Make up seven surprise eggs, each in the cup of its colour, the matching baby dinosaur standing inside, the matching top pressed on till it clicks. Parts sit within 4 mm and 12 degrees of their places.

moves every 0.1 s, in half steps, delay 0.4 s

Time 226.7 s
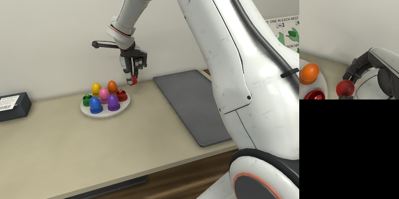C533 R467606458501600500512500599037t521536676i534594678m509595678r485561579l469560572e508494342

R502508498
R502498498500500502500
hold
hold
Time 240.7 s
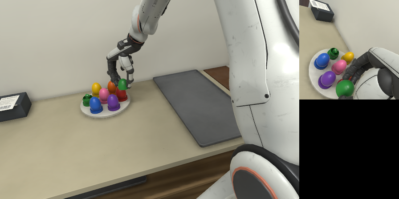C533 R459599437502600499420502559037t522535676i534593678m508593678r485561580l468559572e519485336

R403520516502482502500
R413536516504482503500
R439548513503486505500
R474554507501494504500
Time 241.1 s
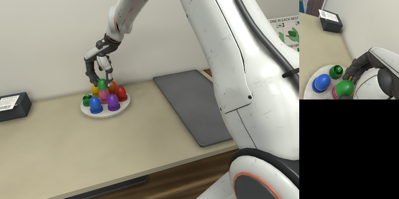C533 R436600441502600499412502547036t522535676i534593678m508593678r485561580l468559572e508496344

R497542504501498504500i498491498r500501499
R504520501
R504502501
R502498500
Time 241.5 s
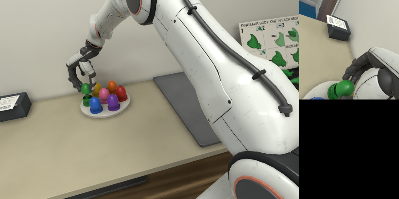C533 R417607444502600499406502534036t522535676i534593678m508593678r485561580l468559572e498511352

hold
R502500500
R502502500
R502504500
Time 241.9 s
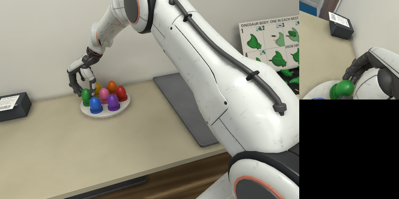C533 R416613444501600500406501533036t522535676i534593678m508593678r486561579l468559572e498513353

R502504502
R500502500
R498502498
R501502496
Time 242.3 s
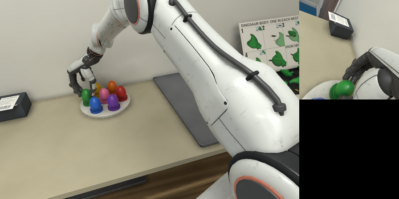C533 R416613445500600500406500534036t522535676i534593678m508593678r486561579l468559572e498514353

R503502496
R502504498
R502508500
R502514500
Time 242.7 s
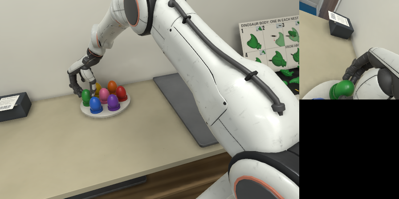C533 R416614445500600500406500534036t522535676i534593678m508593678r486561579l468559572e497515354

R500518500
R500520498
hold
R503506496
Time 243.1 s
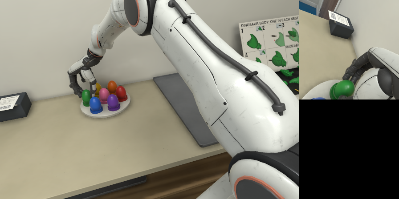C533 R416615445500600500406500534036t522535676i534593678m508593678r486561579l468559572e497515354

R505492497
R505482497
R502482498
R500488498
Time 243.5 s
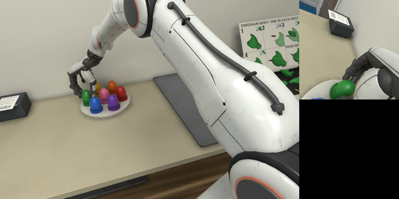C533 R416616445500600500406500534036t521536676i534592678m508593678r486561579l468559572e497516354

R500496498
hold
hold
Rt501511498i498493498m501497498
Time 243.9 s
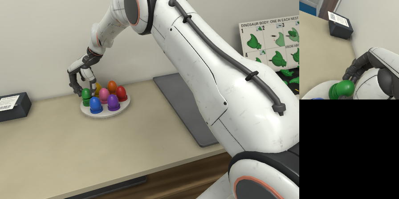C533 R416613445500600500406500534036t522535676i534593678m508593678r486561579l468559572e498514354

R502498498t501509499i498494498m501497499
R504498499t501510499
Rm500497499
hold
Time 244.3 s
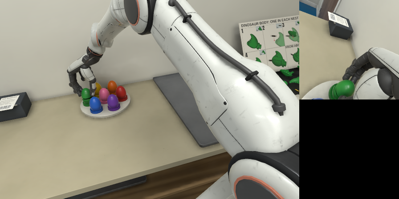C533 R416613445500600500406500534037t522535676i534593679m508593678r486561579l468559572e498514354

hold
R503496496
R503494494
hold
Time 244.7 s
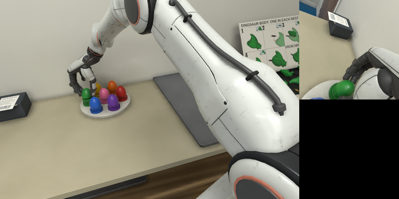C533 R416613445500600500406500534038t522534677i533593678m509593678r486561579l468559572e498514354

hold
R500498498
hold
hold
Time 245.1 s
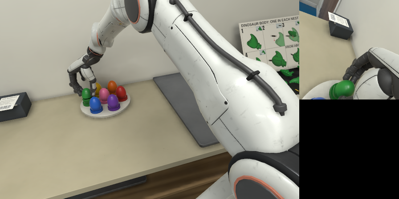C533 R416613444500600500406500534038t522534677i533593678m509593678r486561579l468559572e498513353

R501504496506500501500
R501508496510500502500
R501508496
R501504496
R503504496
R507502497
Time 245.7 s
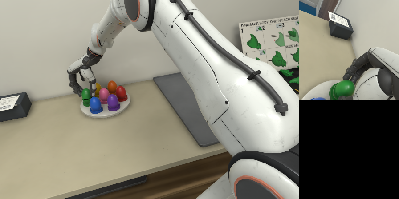C533 R416613444500600502406499534038t522534677i533593678m509593678r486561579l468559572e498512353

R506500501
R502502502
R500506500
R501510496
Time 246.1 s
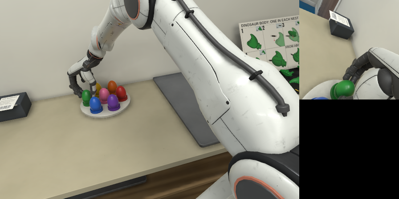C533 R416615444499600504406498534038t522534677i533593678m509593678r486561579l468559572e498511352

R501512496
R503518496t501512497
R503516496500500500500t501513497i499493498
R505514497t501514497i499492498m500496499
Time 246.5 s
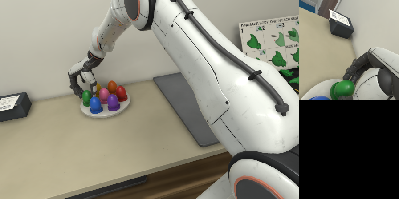C533 R416616444499600504406498534038t522534677i533593678m509593677r486561579l468559572e498512352

R505500497
R503484496
R502482498
R502484498t501512498i499493499m500497500
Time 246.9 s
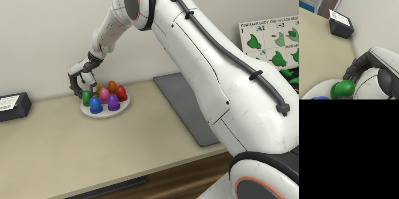C533 R416616444499600505406497534037t521534677i533593678m509593677r486561579l468559572e498512352

R502492498t501510498i499494499
hold
hold
R500506498
